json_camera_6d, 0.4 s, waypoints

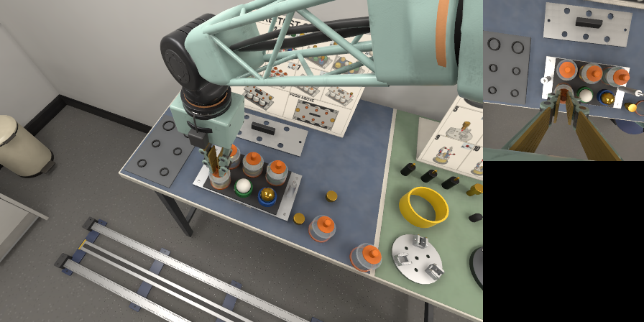R -62 13 672, 0 52 85, 92 33 -20, 15. Base. Camera 680, 0 -52 -86
{"arm": {"position": [-0.062, 0.013, 0.672], "rotation": [0.388, -0.789, 0.477, 0.922, 0.329, -0.205], "gripper": 0.015}, "base": [0.000, 0.000, 0.000]}

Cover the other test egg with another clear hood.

{"arm": {"position": [-0.062, 0.013, 0.672], "rotation": [0.387, -0.789, 0.477, 0.922, 0.330, -0.202], "gripper": 0.030}, "base": [0.000, 0.000, 0.000]}
